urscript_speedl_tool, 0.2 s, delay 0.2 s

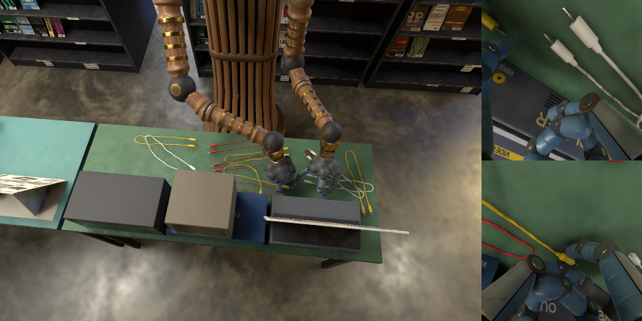R 160 1238 442, 22 94 -27, 94 -28 -19, 0, tips 0 17 152, 22 0 179, 0 -24 111, -22 0 179. L 311 1224 403, -7 81 -59, 22 59 78, 0, tips 0 -14 159, 107 0 179, 0 24 113, -20 0 179. Base. Camera 2061, -2 91 41, 100 3 0

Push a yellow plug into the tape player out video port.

speedl(in_tool([-0.001, -0.010, 0.000, 0.04, 0.22, -0.05]), a=5) # right
rq_move(255) # right
set_thumb([0.000, -0.002, 0.006]) # right
set_index([0.000, 0.000, 0.000]) # right
set_middle([0.000, 0.000, 0.000]) # right
set_ring([0.000, 0.000, 0.000]) # right
speedl(in_tool([0.007, 0.017, -0.008, -0.01, -0.04, -0.06]), a=5) # left
rq_move(255) # left
set_thumb([0.000, 0.000, 0.000]) # left
set_index([0.000, 0.000, 0.000]) # left
set_middle([0.000, 0.000, 0.000]) # left
set_ring([0.000, 0.000, 0.000]) # left
set_base([0.000, 0.000, 0.00])
